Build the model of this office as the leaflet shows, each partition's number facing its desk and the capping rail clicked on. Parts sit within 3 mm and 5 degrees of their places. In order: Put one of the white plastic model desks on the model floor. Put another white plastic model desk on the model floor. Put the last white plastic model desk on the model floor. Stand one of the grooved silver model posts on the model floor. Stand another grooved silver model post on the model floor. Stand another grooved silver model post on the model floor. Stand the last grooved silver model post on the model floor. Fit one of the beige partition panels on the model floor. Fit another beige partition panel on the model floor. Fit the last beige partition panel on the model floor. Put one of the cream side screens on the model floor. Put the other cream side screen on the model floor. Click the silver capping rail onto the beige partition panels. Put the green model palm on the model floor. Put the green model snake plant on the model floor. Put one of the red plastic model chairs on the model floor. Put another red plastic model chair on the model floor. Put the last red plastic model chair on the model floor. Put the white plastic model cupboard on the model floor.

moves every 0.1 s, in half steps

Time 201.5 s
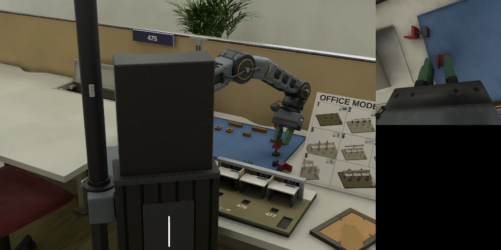C523 R581687655470585457418500558024e536609629

R500506500
hold
R500500500
hold
R500500500500500500476
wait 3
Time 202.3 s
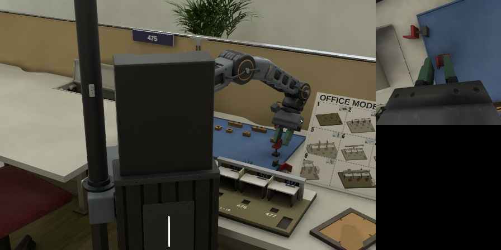C523 R581688655470585457418500558020e536609630

hold
hold
hold
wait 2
R500496500
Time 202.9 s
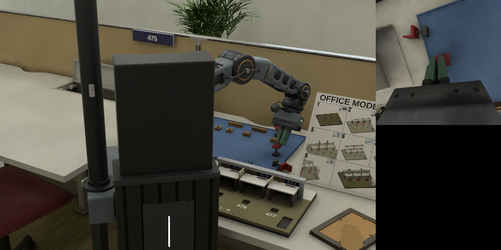C523 R581688655469585457418500558004e536609630

R500492500
R501488498
R501486498
R500490500
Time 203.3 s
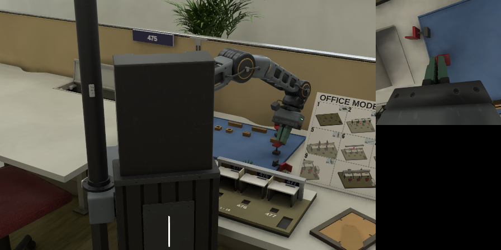C523 R581686655470585457418500558004e536608629

hold
hold
hold
R500484500
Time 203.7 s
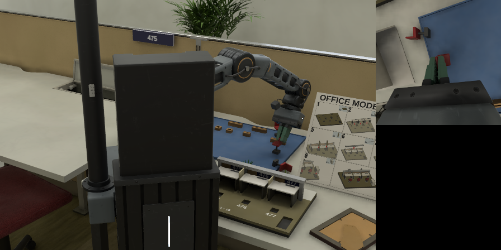C523 R581685655469585457418500558004e536607629

R498464499
R496442492500502500500
R491430484500506500500
R480430464500514500500
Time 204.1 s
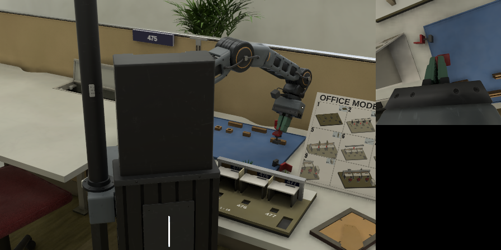C523 R579673653469585458420500560004e534599627

R468440443500520500500
R455460420499528502500
R448478404497536501500
R442494394497544501500
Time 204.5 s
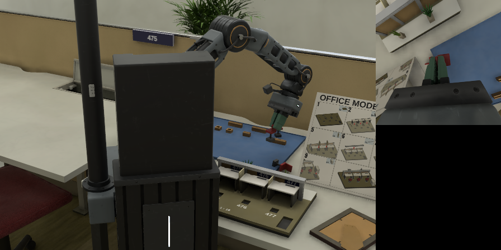C523 R570666636460585466435501576004e529580617

R441500394500552500500
R432504393500560500500
R425504397500566500500
R418504399497570501500
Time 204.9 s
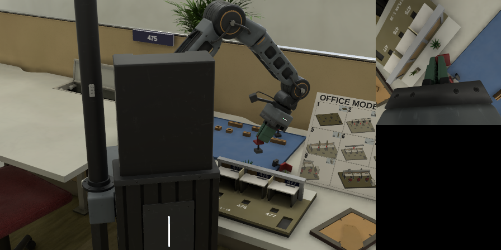C523 R556666614450585486474500597004e524567601

R415500402497572501500
R407498406500568500500
R403500411500562500500
R406510416497554501500
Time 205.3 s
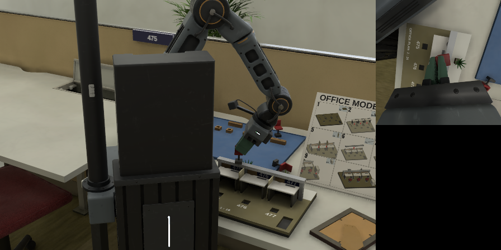C523 R536667594449585511521500598004e513557586

R416522423497546501500
R434540440499538502500
R449554456500530500500
R469562473498520499500
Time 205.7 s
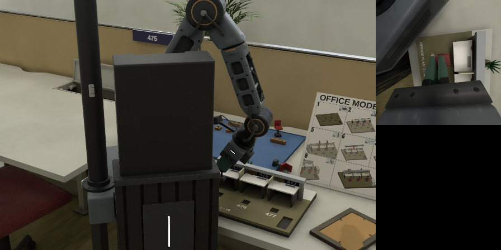C523 R523676583453585524546501589004e511556577

R484560484498514499500
R496548492
R501532496500504500500
R503516499
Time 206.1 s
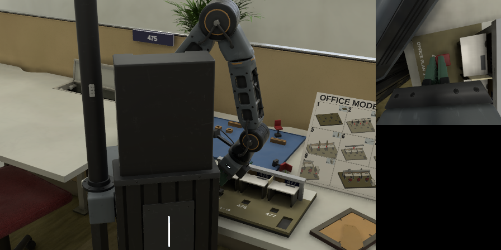C523 R522685581454585526550501586004e519561573

R500506500
hold
hold
hold
R500498500
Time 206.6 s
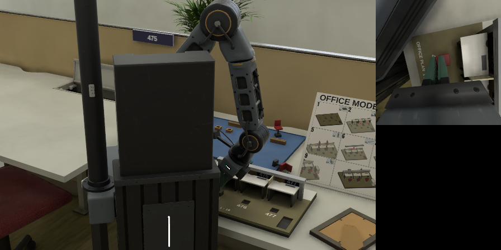C523 R522685581454585526550501586004e520562573

hold
R500502500
R501508498
R501510498
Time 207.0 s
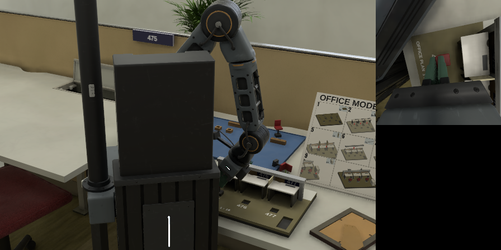C523 R522686581454585526550501586004e521562573

R500510500
R500510500
R500510500
R501506498
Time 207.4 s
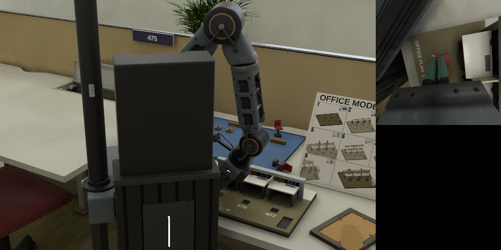C523 R522687581454585526550501587004e523563573

R500504500
hold
hold
R500500500500500500500
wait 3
R500500500500500500535
hold
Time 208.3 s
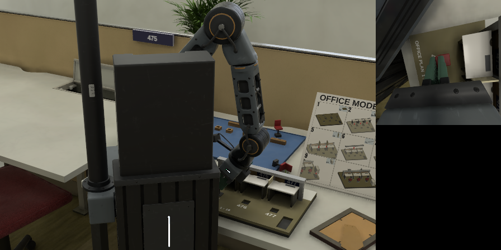C523 R522687581454585526550501587004e523563572

hold
hold
hold
hold
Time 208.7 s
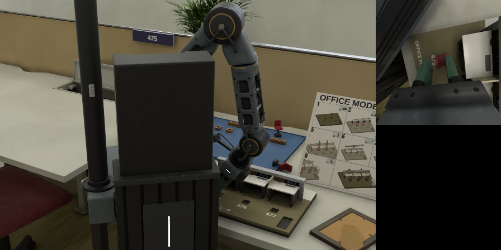C523 R522687581454585526550501587035e523563572

hold
hold
R500494500
R500482500498500499500
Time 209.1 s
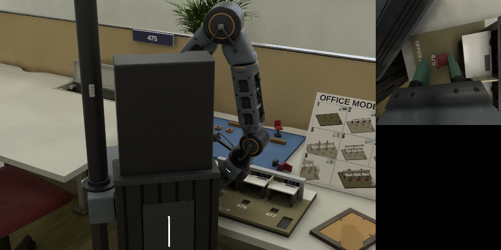C523 R522687581454585526550501587039e522563573

R499464502
R501446504
R508438515
R519442538501504498500
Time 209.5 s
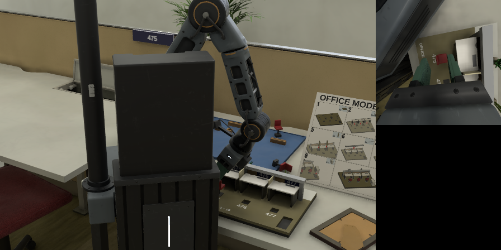C523 R523675583454585525550501586039e513557575

R534452562499508497500
R546464585497510497500
R555474601497512495500
R561482609498516493500
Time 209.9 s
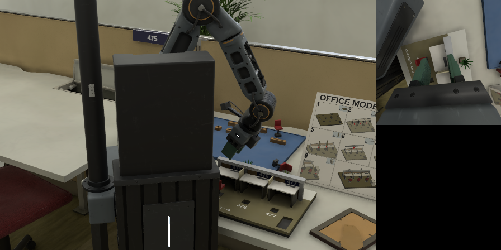C523 R533668601459587526557502582039e507554583

R565488614496522492500
R566498617494524492500
R566502619493526489500
R563500620491530489500
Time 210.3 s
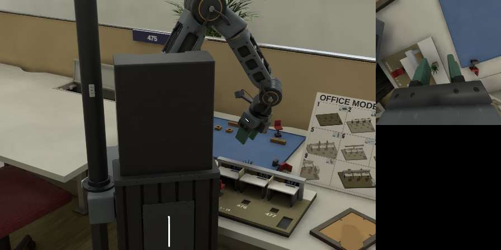C523 R547668625470591527570502572039e510556593

R566496623491534489500
R568496624489536488500
R572498625487538487500
R571500623487536489500
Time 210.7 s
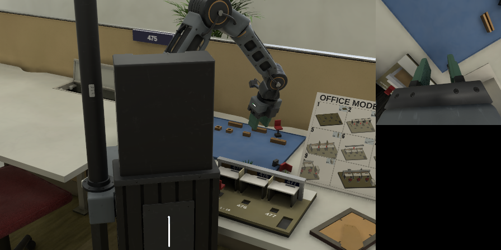C523 R561667651484596525586501552039e514561604

R570504620488534492500
R568504620488530492500
R564506618490526492500
R559508614491524495500
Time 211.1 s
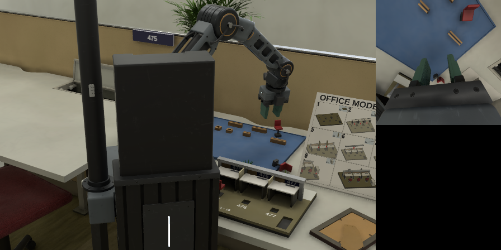C523 R574667675493598518594501533039e521572618

R555516607493522496500
R551528595493516496500
R544538582495512496500
R535546565496510499500
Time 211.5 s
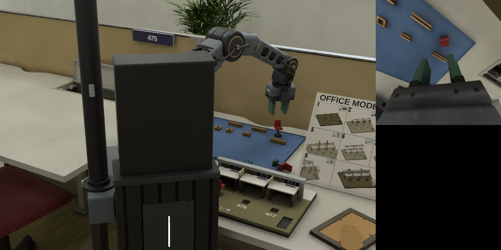C523 R584673694496599514597501523039e527592631

R525546544498508499500
R515542520
R507532504501502498500
R502518501
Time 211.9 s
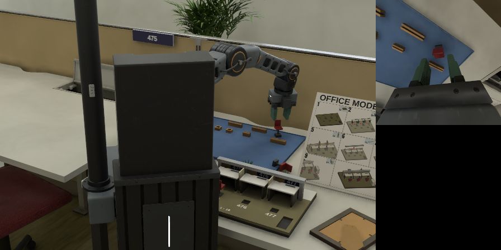C523 R586681698497599513598500520039e530604635

R500506500
hold
hold
R503506499
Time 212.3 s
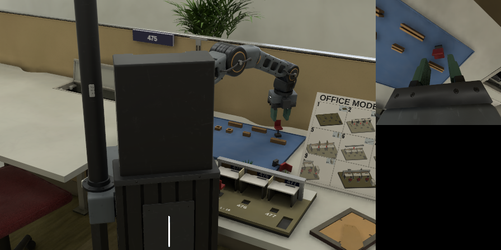C523 R586681698497599513598500520039e530605635

R503512499500498500500
R503518499
R503522499
R501528498
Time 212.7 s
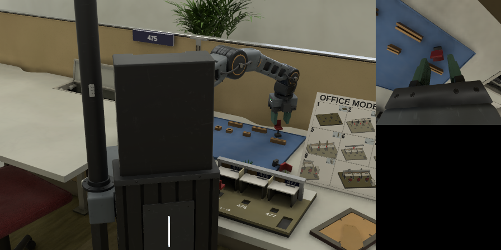C523 R587685697497599513598500521039e530607635

R499528497
R498526499
R500526500
R499520502
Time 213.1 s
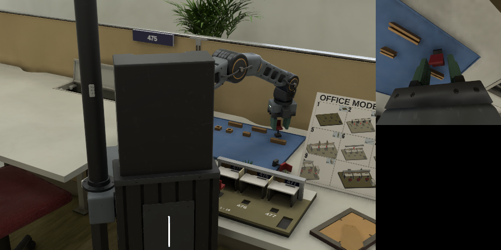C523 R587691697497599513598500520039e531610636

R501512503
hold
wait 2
R500500500500500500461
hold
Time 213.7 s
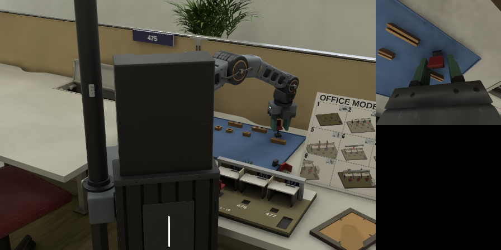C523 R587692698497599513598500520039e531612636

hold
hold
hold
hold
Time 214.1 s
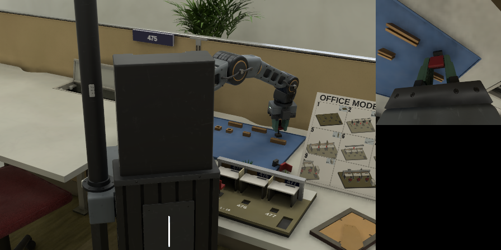C523 R587692698497599513598500520026e531612636

hold
R498496499
R499492497
R499486497
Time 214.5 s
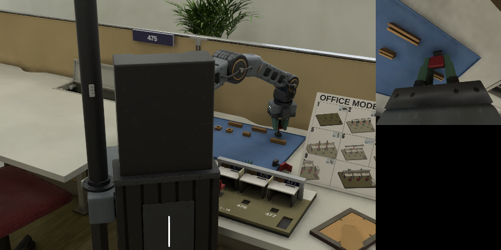C523 R587691697497599513598500520026e531611636

R501486498
R500490500
R500496500
hold
hold
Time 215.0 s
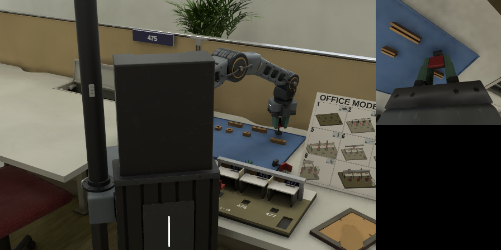C523 R587689697497599513598500520026e531609635

R497484501500498500500
R496466499500494500500
R496446492500488500500
R495432484500484500500
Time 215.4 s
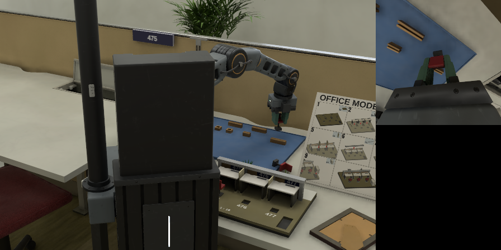C523 R586683697497599513597500525026e530605635

R489428469500478500500
R482430454500470500500
R477440437499464502500
R472450425499460502500
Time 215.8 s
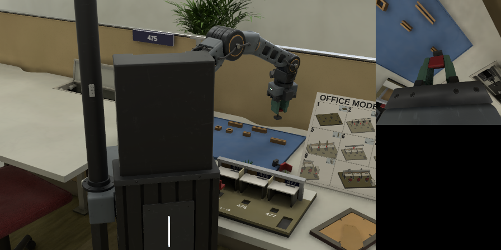C523 R583668688494599513590500544026e527588628

R467460409499452502500
R465468398498446499500
R461480390498440499500
R458490387497436501500
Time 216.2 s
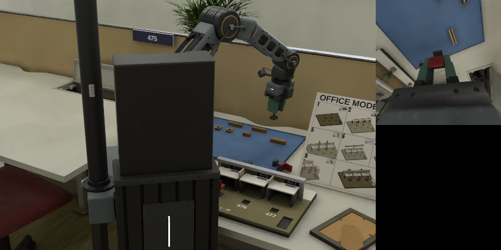C523 R576662668491599510567499574026e521572617

R455494382499432502500
R452494379499430502500
R454498379497430501500
R457500382497430501500
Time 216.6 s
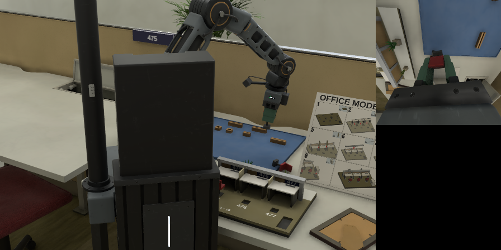C523 R566661643487599504524500597026e514561605

R460502381497432501500
R461502375498432499500
R461504375500432500500
R461506377499432502500
